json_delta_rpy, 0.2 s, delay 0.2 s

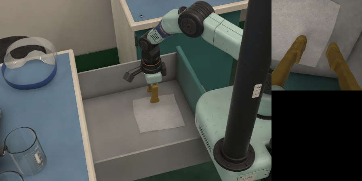R 356 218 41, 0 0 -100, 100 -6 0, 37. Camera -449 408 889, 70 -11 -71, -23 -97 -7

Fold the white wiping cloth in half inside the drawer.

{"arm": {"position": {"x": -0.5, "y": -0.7, "z": -5.4}}}
